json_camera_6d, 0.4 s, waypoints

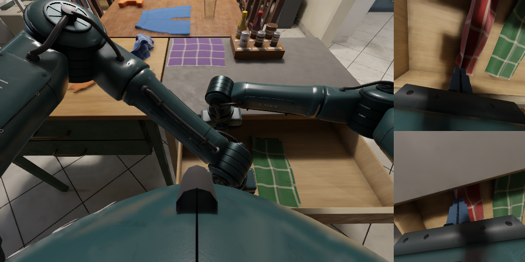R 82 17 602, 13 52 85, 99 -7 -11, 2. L 83 164 486, 12 52 85, 99 -6 -10, 2. Base. Head 0 52. Camera 1179, 0 -62 -79
{"right": {"position": [0.082, 0.017, 0.602], "rotation": [-0.003, -0.854, 0.521, 0.991, -0.071, -0.111], "gripper": 0.002}, "left": {"position": [0.083, 0.164, 0.486], "rotation": [0.001, -0.854, 0.521, 0.993, -0.062, -0.103], "gripper": 0.002}, "base": [0.000, 0.000, 0.000], "head": [0.000, 0.908]}

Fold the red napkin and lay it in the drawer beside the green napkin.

{"right": {"position": [0.061, 0.025, 0.614], "rotation": [-0.003, -0.864, 0.503, 0.982, -0.097, -0.162], "gripper": 0.003}, "left": {"position": [0.061, 0.175, 0.498], "rotation": [0.002, -0.859, 0.511, 0.984, -0.089, -0.152], "gripper": 0.003}, "base": [0.000, 0.000, 0.000], "head": [0.001, 0.908]}
